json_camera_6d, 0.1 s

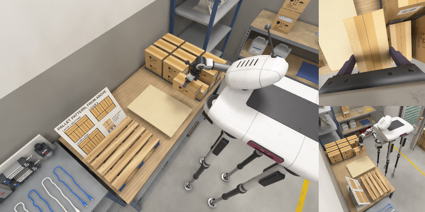R 209 -176 1299, -20 40 89, 61 -66 44, 95. Base. Camera 2081, 0 -56 -83
{"arm": {"position": [0.209, -0.176, 1.299], "rotation": [-0.763, -0.637, 0.114, 0.613, -0.657, 0.439], "gripper": 0.095}, "base": [0.000, 0.000, 0.000]}

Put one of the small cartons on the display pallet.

{"arm": {"position": [0.166, -0.144, 1.271], "rotation": [-0.819, -0.569, 0.071, 0.529, -0.703, 0.475], "gripper": 0.090}, "base": [0.000, 0.000, 0.000]}
